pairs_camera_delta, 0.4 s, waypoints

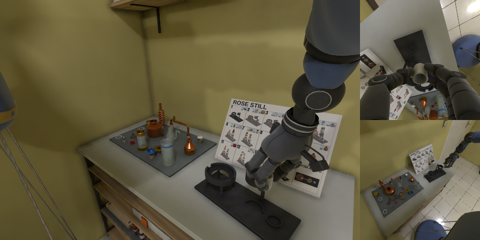R 233 154 499, -4 78 62, -95 16 -26, 24, tips 0 -25 176, 15 18 178, -15 24 178. Base. Camera 535, -5 -92 -38

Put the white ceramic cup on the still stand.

position x=+51 y=+62 z=+24 rotation rx=-2.8 ry=-14.2 rz=-6.5 grip=-15 thumb thumb_x=+0 thumb_y=+10 thumb_z=-3 index index_x=+0 index_y=-3 index_z=-1 middle middle_x=+0 middle_y=-12 middle_z=-4 | base forward=+0 left=+0 turn_left=+0.0
